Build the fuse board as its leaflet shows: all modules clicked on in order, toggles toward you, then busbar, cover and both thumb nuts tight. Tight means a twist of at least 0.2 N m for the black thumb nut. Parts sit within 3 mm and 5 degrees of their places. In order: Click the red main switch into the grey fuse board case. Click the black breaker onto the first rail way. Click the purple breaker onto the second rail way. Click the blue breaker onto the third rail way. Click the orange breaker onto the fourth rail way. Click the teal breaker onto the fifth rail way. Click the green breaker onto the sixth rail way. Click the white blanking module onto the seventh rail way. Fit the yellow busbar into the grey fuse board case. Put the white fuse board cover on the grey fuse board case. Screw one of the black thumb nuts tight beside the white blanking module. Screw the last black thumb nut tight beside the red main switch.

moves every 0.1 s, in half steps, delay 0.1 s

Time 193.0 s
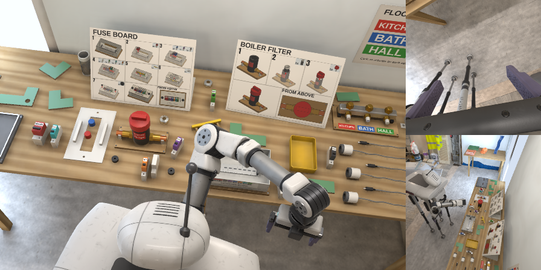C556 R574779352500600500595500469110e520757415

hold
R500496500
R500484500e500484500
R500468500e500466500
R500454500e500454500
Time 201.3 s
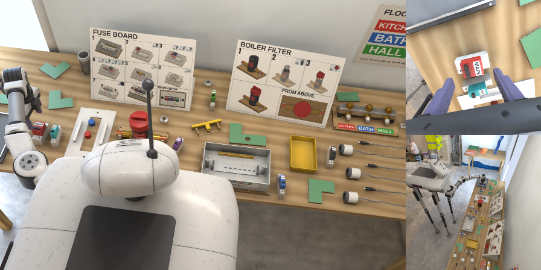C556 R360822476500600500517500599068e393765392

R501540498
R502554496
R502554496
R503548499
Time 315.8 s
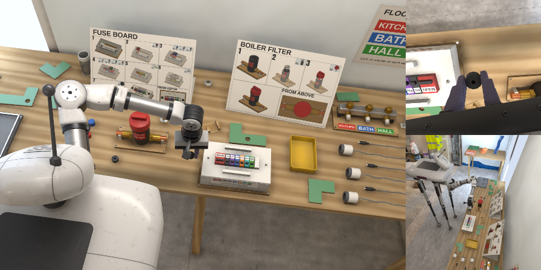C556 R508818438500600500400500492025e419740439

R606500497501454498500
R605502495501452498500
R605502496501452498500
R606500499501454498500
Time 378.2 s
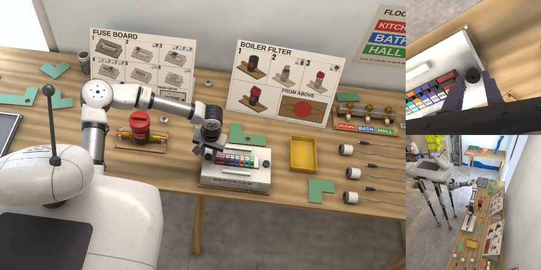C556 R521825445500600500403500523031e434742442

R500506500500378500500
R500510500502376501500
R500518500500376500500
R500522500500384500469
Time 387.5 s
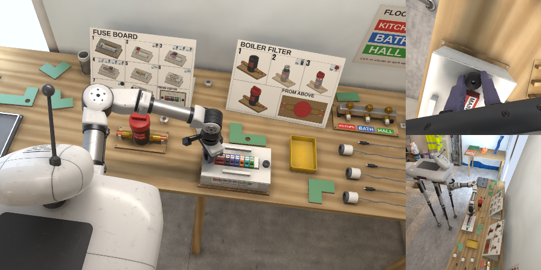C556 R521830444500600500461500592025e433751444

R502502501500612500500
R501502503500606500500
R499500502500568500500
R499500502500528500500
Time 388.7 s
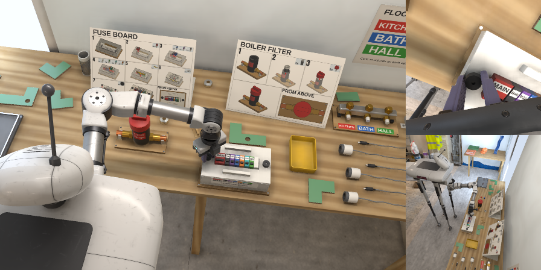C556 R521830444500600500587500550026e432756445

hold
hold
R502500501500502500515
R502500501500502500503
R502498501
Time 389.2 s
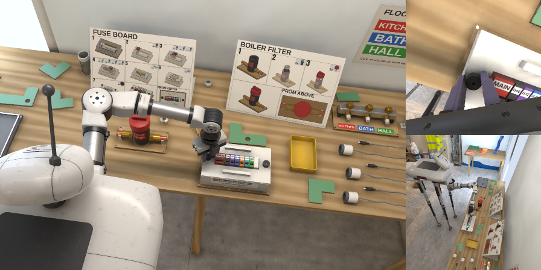C556 R521830444500600500589500546025e432757445

R500480500
R502458501501502498538
R499432497
R493416492500500500500
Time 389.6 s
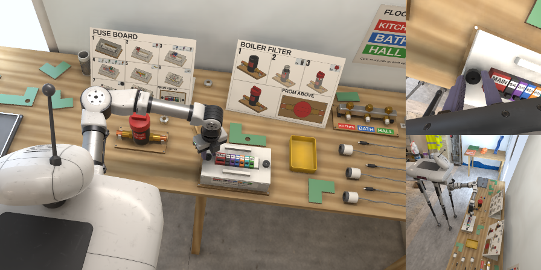C556 R521824444500600500589500545028e431755445

R480410482
R467414470
R461424460
R462436459
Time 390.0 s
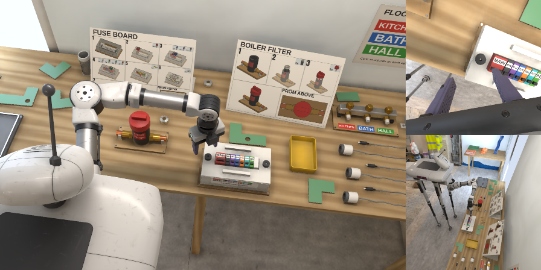C556 R516806440500600500589500545071e427745442

R473456468
R483472479
R492488490
hold
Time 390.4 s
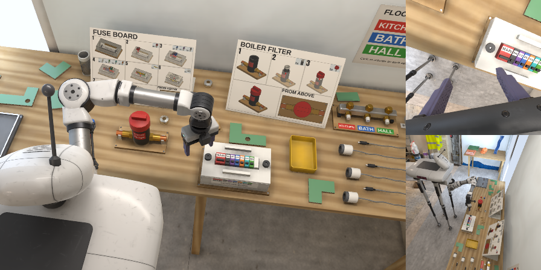C556 R511798434500600500589500545077e421740439

hold
hold
hold
hold
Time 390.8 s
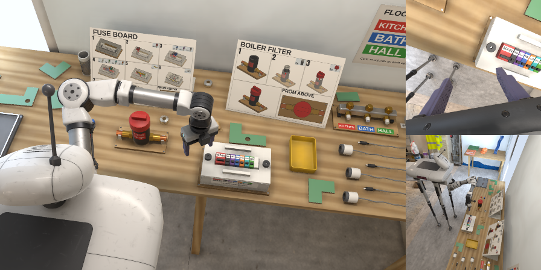C556 R511798434500600500589500545077e420739439

hold
hold
hold
hold
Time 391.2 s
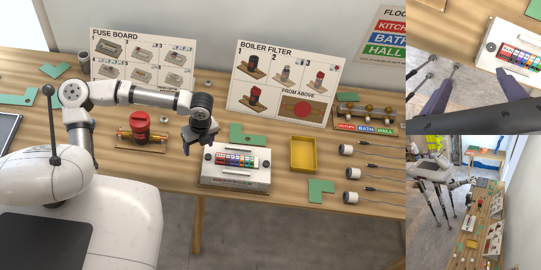C556 R511798434500600500589500545077e421739439

done
